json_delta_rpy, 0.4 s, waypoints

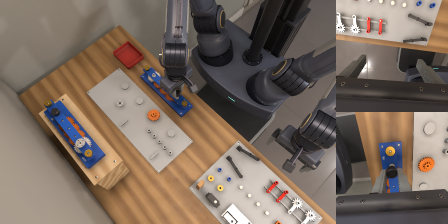R 392 -64 101, 0 0 -100, 100 -5 0, 23. L 342 355 170, 0 0 -100, 0 -100 0, 110. Base. Camera 723 279 990, -26 -32 -91, -71 70 -4

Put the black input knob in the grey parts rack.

{"right": {"position": {"x": 151.0, "y": -47.4, "z": -23.8}, "grip": 0.17}, "left": {"position": {"x": 0.2, "y": 0.1, "z": -0.1}, "rotation": {"roll": 0.0, "pitch": -0.1, "yaw": 0.0}}}
